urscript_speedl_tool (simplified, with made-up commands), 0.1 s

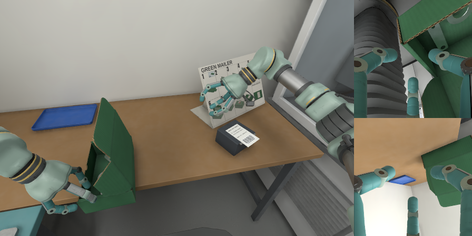R 125 364 530, -70 71 -4, -50 -53 -69, 58, tips 0 -37 146, 32 19 147, -32 19 146. L -260 463 229, 36 93 8, -19 -1 98, 52, tips 0 34 147, 30 -17 147, -30 -17 147. Base. Camera 568, 0 63 78, 100 0 0

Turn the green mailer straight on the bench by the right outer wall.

right: speedl(in_tool([0.000, 0.000, 0.000, 0.00, 0.00, 0.00]), a=5)
right: rq_move(148)
right: set_thumb([0.000, 0.000, 0.000])
right: set_index([0.000, 0.000, 0.000])
right: set_middle([0.000, 0.000, 0.000])
left: speedl(in_tool([0.013, -0.002, 0.109, 0.00, 0.00, 0.00]), a=5)
left: rq_move(161)
left: set_thumb([0.000, 0.000, 0.000])
left: set_index([0.000, 0.000, 0.000])
left: set_middle([0.000, 0.000, 0.000])
set_base([0.000, 0.000, 0.00])
